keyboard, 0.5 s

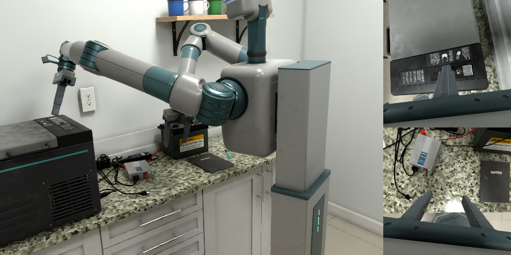R -91 497 1492, -17 94 30, 88 0 48, 80. L -556 319 1384, -22 89 -40, -59 21 78, 0. Base. Camera 694, -1 28 96, 100 4 0

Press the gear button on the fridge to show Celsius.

L> f14 w1
